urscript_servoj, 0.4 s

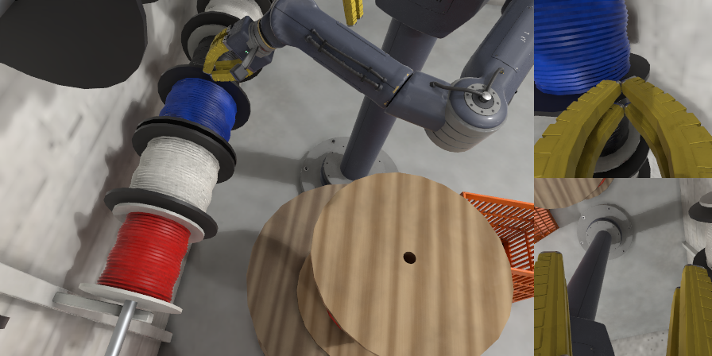R joints 94 27 -65 135 -117 135 -125, 351 -101 1187, 0 0 -100, 12 -99 0, 110. L joints 85 10 -81 96 -136 66 -75, 633 -205 1138, 40 -64 -66, 34 -56 75, 0. Camera 989 298 1719, -35 -33 -88, -68 73 0
servoj([1.6438, 0.4797, -1.1283, 2.3596, -2.0481, 2.3477, -2.1812]) # right
rq_move(0) # right
servoj([1.4915, 0.1739, -1.4112, 1.6809, -2.3771, 1.1461, -1.3034]) # left
rq_move(255) # left

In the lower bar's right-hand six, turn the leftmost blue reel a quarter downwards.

servoj([1.6436, 0.4806, -1.1291, 2.3587, -2.0484, 2.3472, -2.1828]) # right
servoj([1.4513, 0.1882, -1.4259, 1.6990, -2.4131, 1.1197, -1.2842]) # left
rq_move(254) # left
